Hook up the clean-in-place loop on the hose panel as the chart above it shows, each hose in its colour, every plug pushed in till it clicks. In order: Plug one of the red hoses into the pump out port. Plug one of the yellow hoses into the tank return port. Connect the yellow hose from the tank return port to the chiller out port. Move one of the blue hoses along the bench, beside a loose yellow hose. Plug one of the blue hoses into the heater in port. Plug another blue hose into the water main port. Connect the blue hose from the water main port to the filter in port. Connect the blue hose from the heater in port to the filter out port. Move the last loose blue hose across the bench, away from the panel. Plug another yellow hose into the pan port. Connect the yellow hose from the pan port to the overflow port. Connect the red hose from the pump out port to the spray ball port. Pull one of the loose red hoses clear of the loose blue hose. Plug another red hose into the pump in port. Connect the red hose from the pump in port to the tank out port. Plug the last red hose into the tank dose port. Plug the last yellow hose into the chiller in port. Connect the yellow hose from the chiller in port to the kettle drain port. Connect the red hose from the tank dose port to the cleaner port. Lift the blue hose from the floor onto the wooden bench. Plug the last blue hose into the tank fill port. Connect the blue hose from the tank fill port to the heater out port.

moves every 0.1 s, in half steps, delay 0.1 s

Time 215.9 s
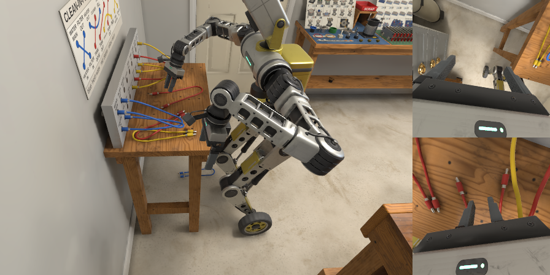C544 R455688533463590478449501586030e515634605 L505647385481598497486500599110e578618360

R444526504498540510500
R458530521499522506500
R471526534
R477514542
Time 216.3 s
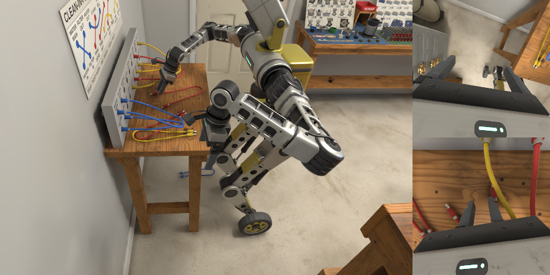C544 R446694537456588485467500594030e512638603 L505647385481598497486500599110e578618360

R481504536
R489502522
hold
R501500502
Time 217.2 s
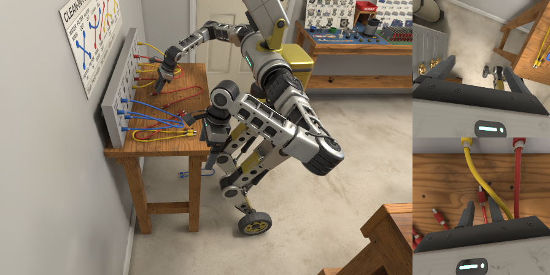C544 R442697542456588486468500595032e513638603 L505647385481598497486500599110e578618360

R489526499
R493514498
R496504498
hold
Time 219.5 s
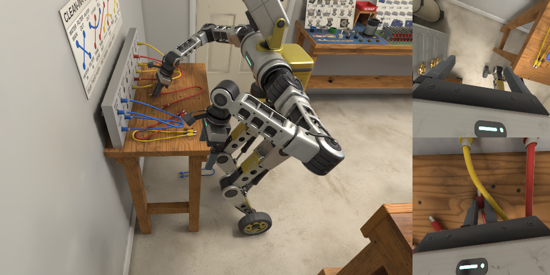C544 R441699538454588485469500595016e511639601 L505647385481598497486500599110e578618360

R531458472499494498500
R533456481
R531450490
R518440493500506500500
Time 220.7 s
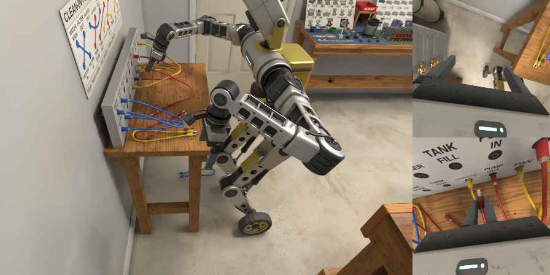C544 R431665547451587496493501600016e507629601 L505647385481598497486500599110e578618360

R459494544e496492498
R469500523e492500494
R478500505
R486500499
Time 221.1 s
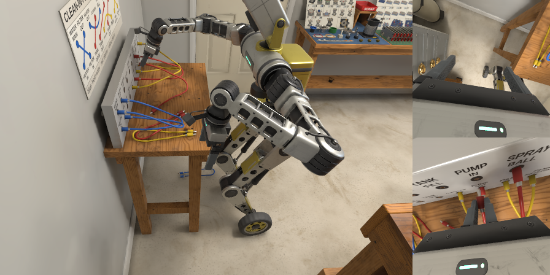C544 R424665553452587496494501600016e506629600 L505647385481598497486500599110e578618360

R489500499
R490502500
hold
R497502500
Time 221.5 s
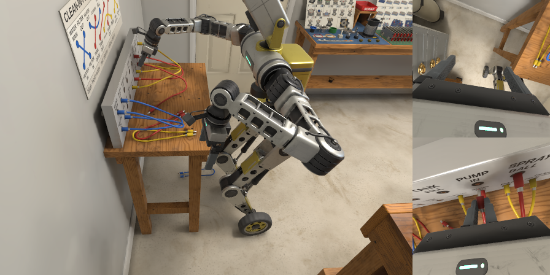C544 R422665553451587496494501600016e505629599 L505647385481598497486500599110e578618360

hold
hold
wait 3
R501496502502498499500
R501494502502498496500
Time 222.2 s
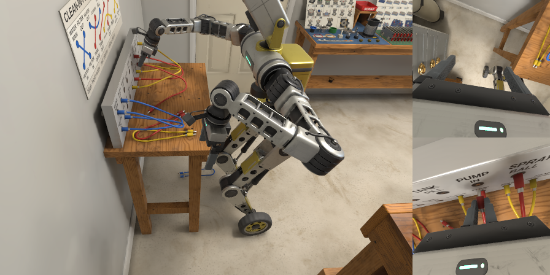C544 R422665553452587496494500600016e505629599 L505647385481598497486500599110e578618360

R496496501
R491500502
R490500500
R490500500
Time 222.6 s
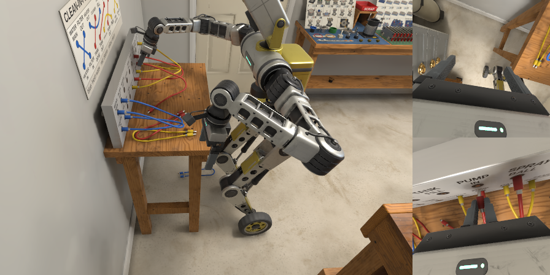C544 R421664554453588497493500600016e504629598 L505647385481598497486500599110e578618360

R489500499
R489500499
R487500497
R485502497
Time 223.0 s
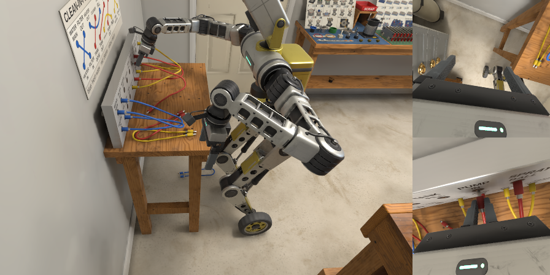C544 R419664553453588497493500600016e502629596 L505647385481598497486500599110e578618360

R482500497
R479500497
R477500498
R475500498
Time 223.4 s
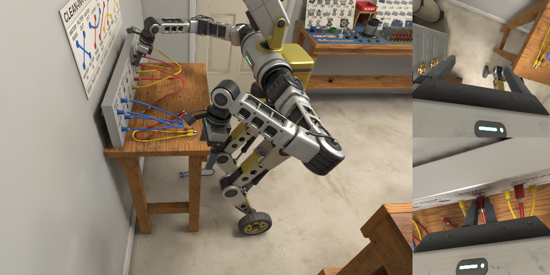C544 R417664553455589497493500600016e500629594 L505647385480598497486500599110e578618360

R476502499
hold
hold
R493504498
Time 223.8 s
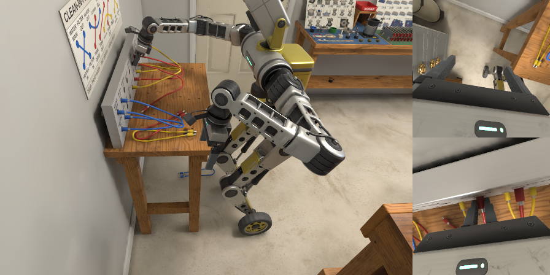C544 R416664553455589497493500600016e500629593 L505647385480598497486500599110e578618360

R502504499
hold
R502502499
hold
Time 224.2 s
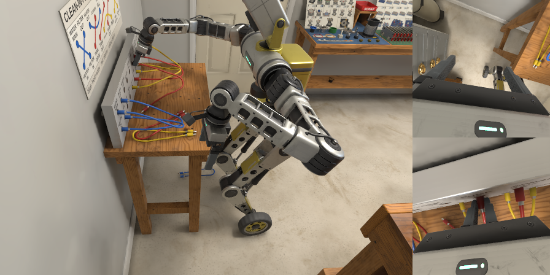C544 R416664553453588497493500600016e501629595 L505647385481598497486500599110e578618360

hold
R502502499500500500515
hold
hold
hold
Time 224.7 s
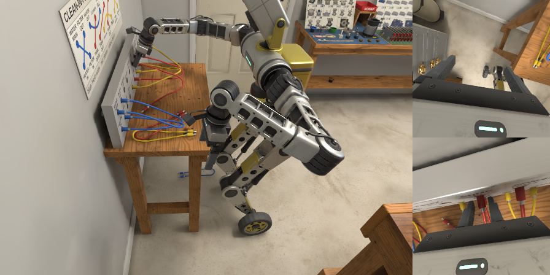C544 R416665553453588497493500600031e501629595 L505647385481598497486500599110e578618360

R507486496500498500500
R523460494500494500500
R533456481500488497500
R531480459501478494500
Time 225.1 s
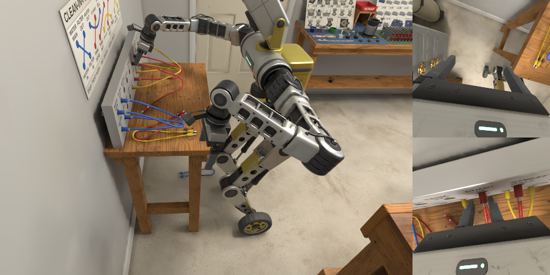C544 R421658551454588495489500599031e502627596 L505647385481598497486500599110e578618360

R526512440501468494500
R527538429501460494500
R527556426502458493500
R524562426502460493500e486518480
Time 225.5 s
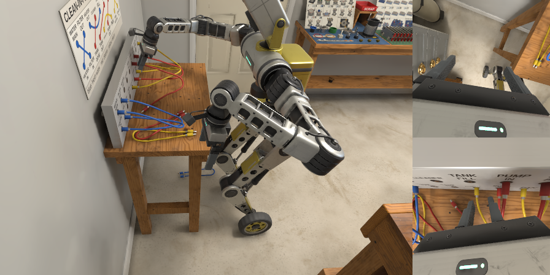C544 R426665537461590484462500593031e500630593 L505647385481598497486500599110e578618360

R524564428503462495504
R526564434503464495500
R528564436503464495497
R525560433502462496500
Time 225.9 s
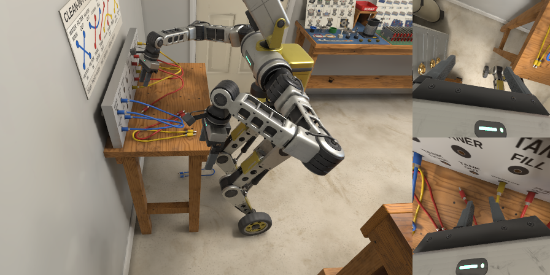C544 R432679522470592477438500579032e496635588 L505647385481598497486500599110e578618360

R525556436502464496500
R524550444503470497500
R518538462503478497500
R509518482
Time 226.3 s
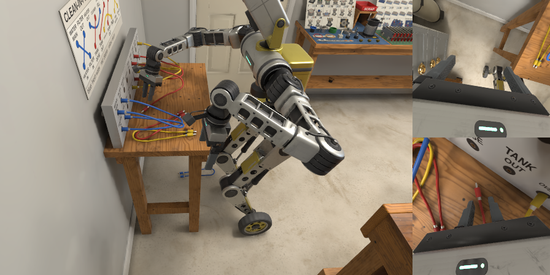C544 R436689510478594473422500562032e493640581 L505647385481598497486500599110e578618360

hold
hold
hold
hold
R492522496500502500497
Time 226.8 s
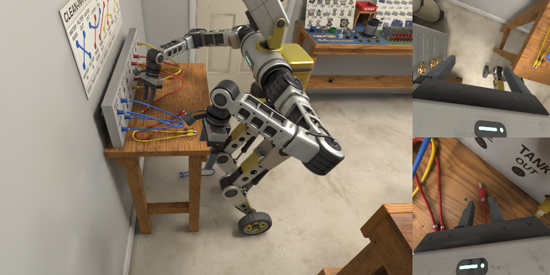C544 R437690510479594472421500562032e493640581 L505647385481598497486500599110e578618360

R485544491500506500500
R485550489
R488542489500502503500
R492526494
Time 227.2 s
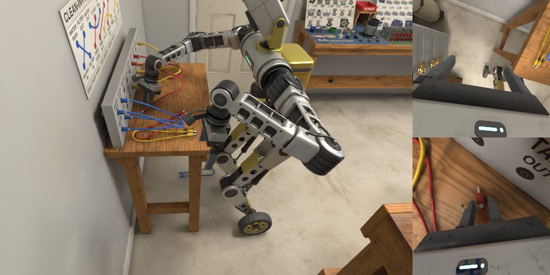C544 R434699508477594473423500564029e493644577 L505647385481598497486500599110e578618360

hold
hold
R500500500500500500472
R500500500
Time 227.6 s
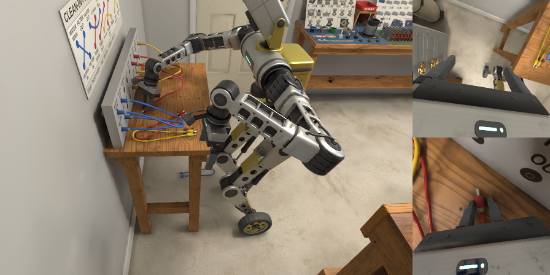C544 R433700507477593473423499564016e493645577 L505647385481598497486500599110e578618360

hold
hold
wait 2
R502472506500504500500e499482511
R503446510498510501500
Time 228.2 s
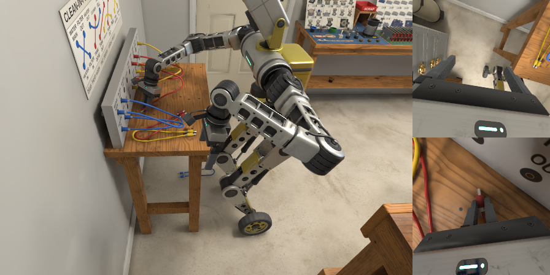C544 R433698508477593473424500565016e493644578 L505647385481598497486500599110e578618360

R500442513494528505500
R496454514491548508500
R493468514492554509500
R491480515493554511500
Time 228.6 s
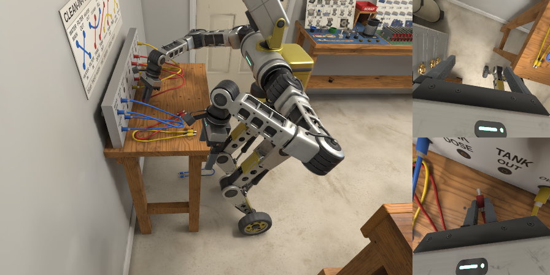C544 R433688510464591477446500584016e494641582 L505647385481598497486500599110e578618360

R489488515495554512500
R487492516495556512500
R483496514496550511500
R479500509498540510500
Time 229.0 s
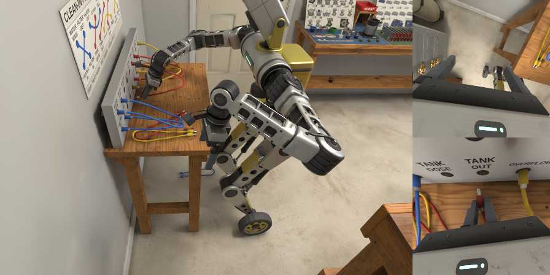C544 R430686514450586491483500598016e494643581 L505647385481598497486500599110e578618360

R480502504499524506500
R484502500
R489500499
R492498499
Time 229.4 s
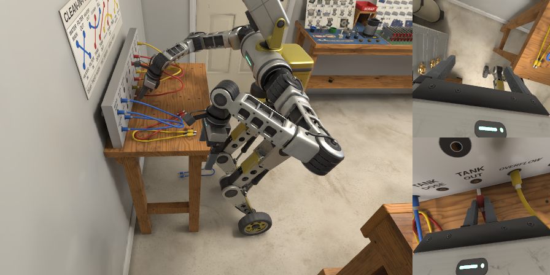C544 R427686514447585496493500600016e493643578 L505647385481598497486500599110e578618360

R493498498e496492498
R495500497
hold
hold
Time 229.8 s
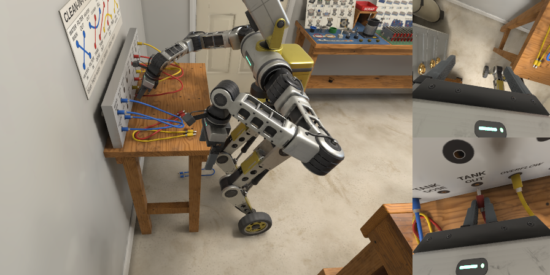C544 R425686514447585496493500600016e492643577 L505647385481598497486500599110e578618360

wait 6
R496504501500502500500
R492506499
R490504498
R492502499
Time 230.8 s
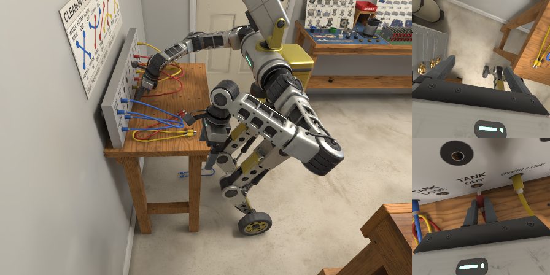C544 R424687514447585497494500600016e492643576 L505647385481598497486500599110e578618360

R492500499
R492500499
R489498499
R486498501
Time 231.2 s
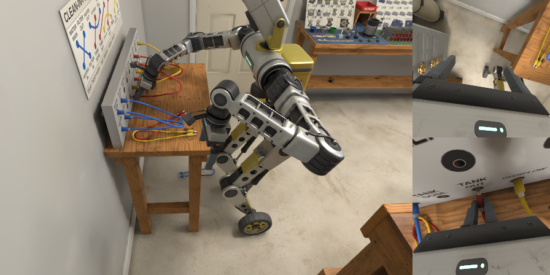C544 R423687514448585497494500600016e491643575 L505647385481598497486500599110e578618360

R480496501
R473496499
R467496498
R463498499
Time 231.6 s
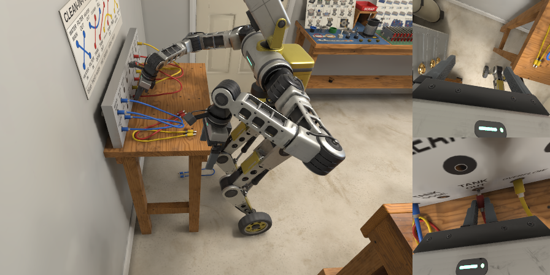C544 R422687514450586497494499600016e490642574 L506647385480598497486500599110e578618360

hold
hold
hold
hold
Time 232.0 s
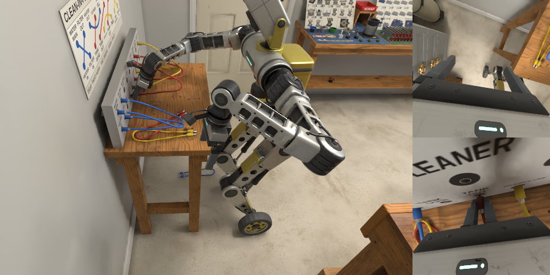C544 R420686513448585497493500600016e490642573 L505647385480598497486500599110e578618360

R480506501
R477506501
hold
R477506501
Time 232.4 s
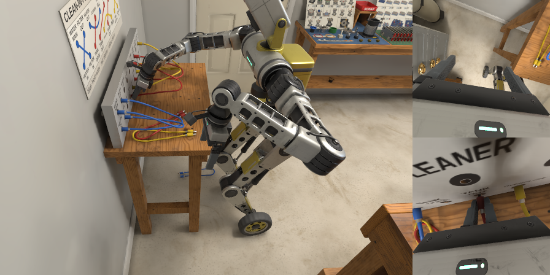C544 R420686513449586497494500600016e490642573 L506647385480598497486500599110e578618360

hold
hold
R474506500
R472506500
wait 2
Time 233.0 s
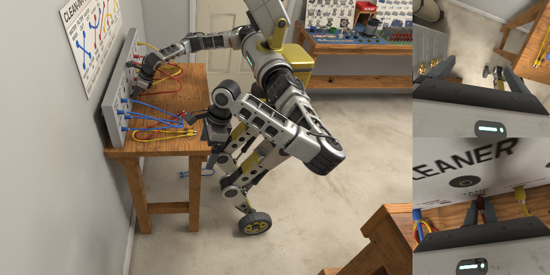C544 R419687513449586497494500600016e490642572 L506647385480598497486500599110e578618360

hold
R487502500
R497500500
R499500498
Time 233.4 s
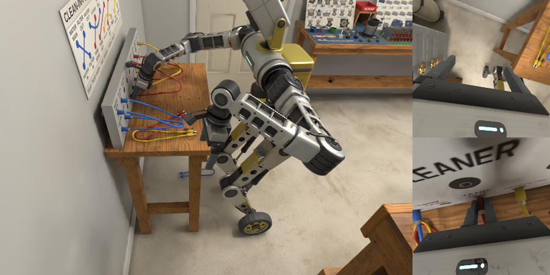C544 R419687513448585497494500600016e490643573 L505647385481598497486500599110e578618360

hold
hold
hold
R499500498500500500515
R499500498500500500505
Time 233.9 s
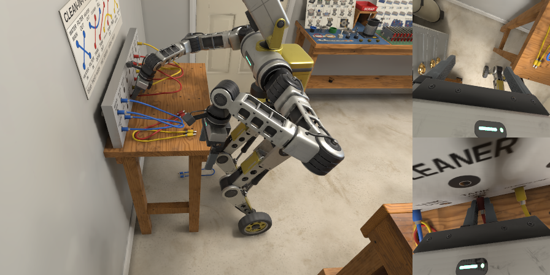C544 R419687513447585497494500600027e490643573 L505647385481598497486500599110e578618360

hold
hold
R501500502499500493500
R505500503500500482500
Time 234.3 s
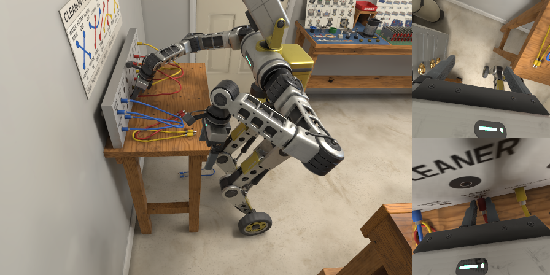C544 R419687513449586497494500600021e490642573 L505647385481598497486500599110e578618360

R507500502501500479500
hold
hold
hold
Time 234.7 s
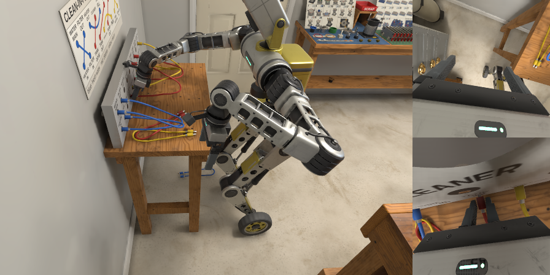C544 R420687513457590497494501600021e489641571 L505647385481598497486500599110e578618360

R500500500500500500479
hold
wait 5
R496500501
R490500500503500500500
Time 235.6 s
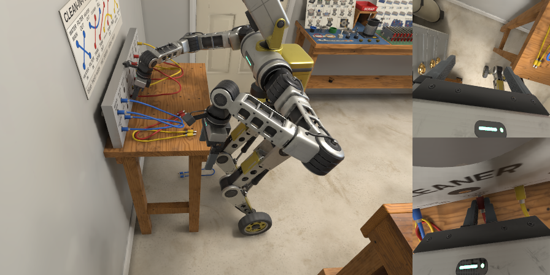C544 R420687513457590497494501600016e489641571 L505647385481598497486500599110e578618360

R484500500
R482502500
R482502500
hold
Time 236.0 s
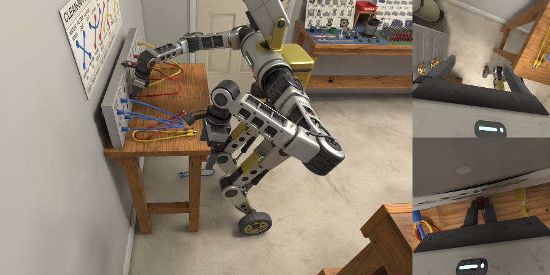C544 R418687513458591498494499600016e488641569 L505647385481598497486500599110e578618360

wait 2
R496500501
R501500502
R504500502
hold
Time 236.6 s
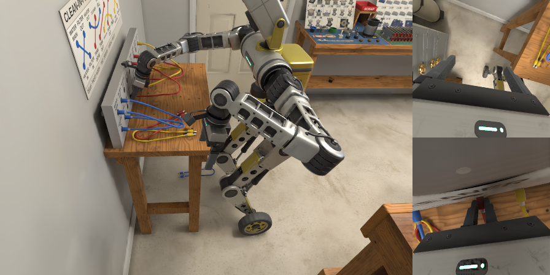C544 R418687513457590498493499600016e488641570 L505647385481598497486500599110e578618360

R503500500
hold
R503500500500502500515 L500500500500500500460
L500500500500500500460
R504496502 L500500500500500500460
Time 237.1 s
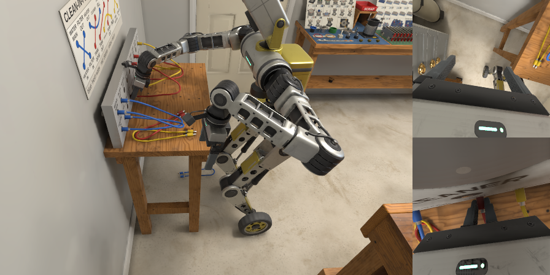C544 R419687513457590498494500600030e488641570 L505647385481598497486500599083e578618360

R514470504500498500500 L500500500500500500461
R529442513500496500500e505472532
R545432546498488501500
R554436582500478503500
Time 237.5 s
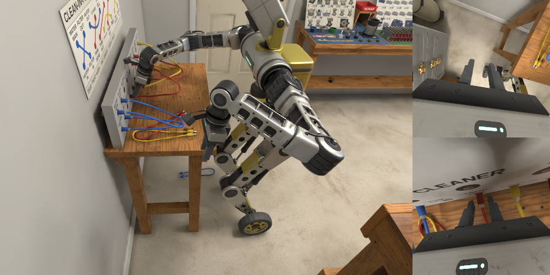C544 R423679515456590497492500600031e491637578 L505647385481598497486500599031e578618360

R557440598500474503500
R554442598500472503500
R556448599500472503500
R561454605498472504504
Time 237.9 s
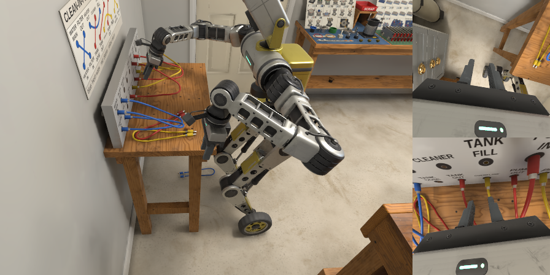C544 R435666536455589488473499596031e507631600 L505647385481598497486500599031e578618360

R560462611498470504500
R559468612497468503500
R562470610497470503497
R563470606498470504500
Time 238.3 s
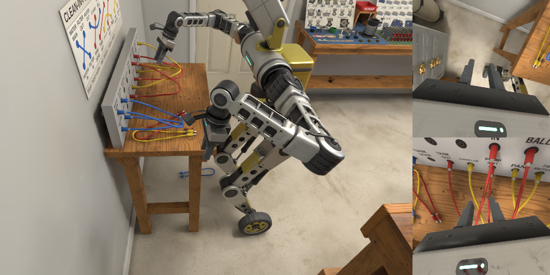C544 R448658559457587476452500588035e533622615 L505647385481598497486500599031e578618360

R552474589498474504500
R536482566497480503500
R518492534
R506498513
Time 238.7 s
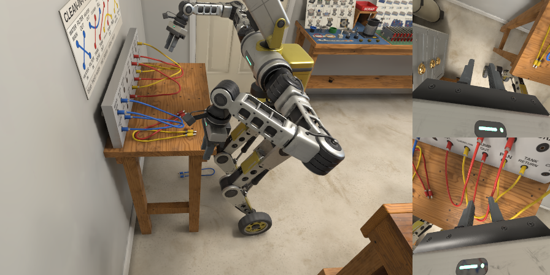C544 R458653576459585468438500579032e549615618 L505647385481598497486500599031e578618360

hold
hold
hold
L498500504
L496500511504502502500
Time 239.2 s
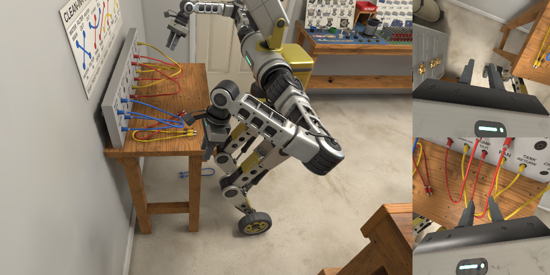C544 R459653577459585467438500578032e549615618 L505647385481598497486500599031e578618360

L491500523510504502500
L485500535514506504500
L481498549517508504500
L478496562522510505500
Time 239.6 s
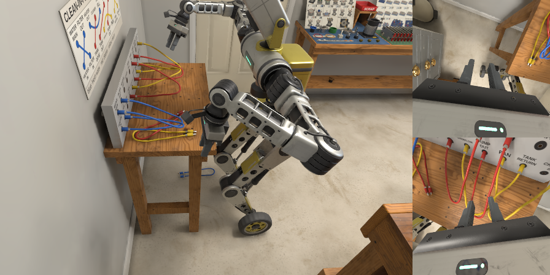C544 R459653577459585468438500578032e549615618 L503647391479598505489492599031e576617360

L477494573528512506500
L477490586534512506500
L478482599541510505500
L478474609545510504500
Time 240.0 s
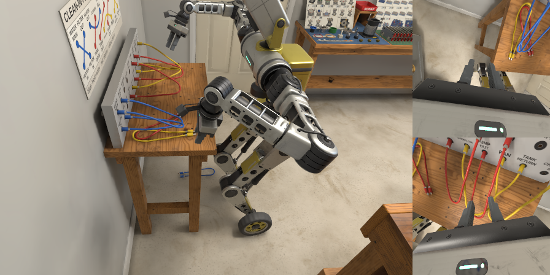C544 R459653577459585468438500578032e549615618 L498645408476593528498471596031e571615360

L481468616549508503500
L484458622555506501500
L485446624560504497500
L487434622565500494500e463492505
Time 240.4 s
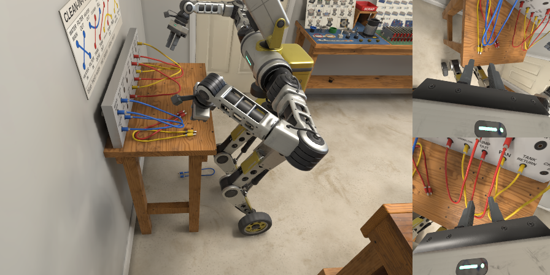C544 R459653577459585468438500578032e549615618 L494637433478576562503437578031e563614360

L484424616568496488500e459490507
L481418609570490481500e458490509
L473414597569486474500
L466412585570482469500
